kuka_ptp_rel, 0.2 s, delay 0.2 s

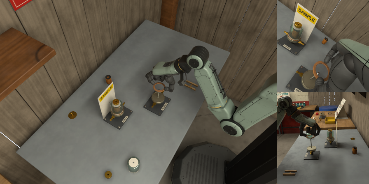R joints 22 2 139 8 -105 -1, 482 -107 147, 2 7 -100, 97 -25 0, 30, tips 22 22 132, 21 90 133, 8 53 77, -13 51 70. Torso joints 681. Camera 414 503 974, 16 -55 -82, -96 -27 0

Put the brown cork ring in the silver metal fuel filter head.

PTP_REL {A1 0.10, A2 -0.60, A3 -0.56, A4 0.03, A5 1.14, A6 -0.22}
GRIP(15.2)
